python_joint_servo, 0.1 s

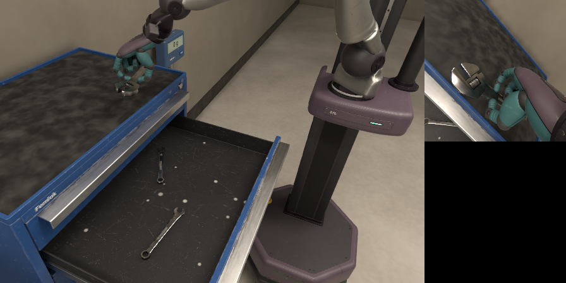R joints 39 39 -27 76 10 33 13, 402 -546 273, 0 1 -100, 26 -97 -1, 5, tips 21 32 107, 22 61 107, 6 45 63, -10 43 56, -22 42 51. Torso joints 680. Camera 1016 -75 659, -74 -29 -61, -40 92 5
arm.servo_j([0.683, 0.683, -0.471, 1.327, 0.167, 0.573, 0.228])
arm.gripper.move(0.005)
arm.move_thumb(0.021, 0.032, 0.107)
arm.move_index(0.022, 0.061, 0.107)
arm.move_middle(0.006, 0.045, 0.063)
arm.move_ring(-0.010, 0.043, 0.056)
arm.move_little(-0.022, 0.042, 0.051)
torso.move(0.680)

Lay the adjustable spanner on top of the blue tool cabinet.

arm.servo_j([0.784, 0.845, -0.428, 1.111, 0.207, 0.608, 0.204])
arm.gripper.move(0.000)
arm.move_thumb(0.023, 0.052, 0.095)
arm.move_index(0.021, 0.045, 0.098)
